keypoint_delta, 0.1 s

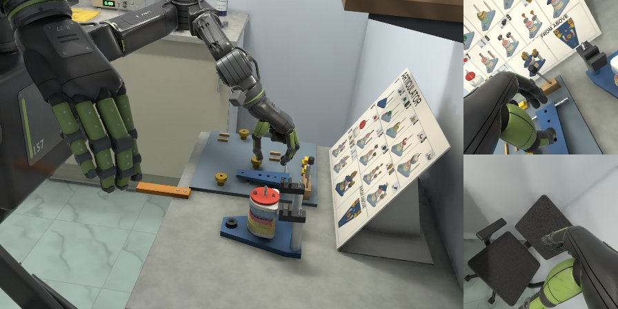R -128 265 458, 0 100 0, 73 0 -68, 96, tips 15 -12 123, 21 106 124, 4 106 125, -13 107 122, -28 104 102. L 131 550 966, 0 100 -1, -99 0 11, 39, tips 15 -19 124, 23 -73 126, 6 -73 125, -10 -40 66, -22 -39 60. Base. Camera 645, 3 49 87, 100 -7 0

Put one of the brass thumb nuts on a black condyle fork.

R500500500 L487519542508500500495500501t500499500i500501500m500502500r500500501l501500500 B500500500
